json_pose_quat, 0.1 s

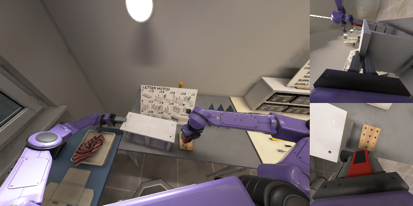R 341 -242 190, 2 0 -100, 11 -99 0, 46. L 531 119 164, -24 -97 0, 0 0 -100, 16. Base. Head -10 48. Camera 127 -14 760, 66 -12 -74, -17 -98 0
{"right": {"position": [0.341, -0.242, 0.190], "rotation": [0.001, -0.998, -0.055, -0.012], "gripper": 0.046}, "left": {"position": [0.531, 0.119, 0.164], "rotation": [0.086, -0.085, -0.701, 0.703], "gripper": 0.016}, "base": [0.000, 0.000, 0.000], "head": [-0.176, 0.839]}

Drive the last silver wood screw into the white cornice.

{"right": {"position": [0.341, -0.242, 0.188], "rotation": [0.002, -0.998, -0.055, -0.011], "gripper": 0.036}, "left": {"position": [0.531, 0.119, 0.163], "gripper": 0.000}}
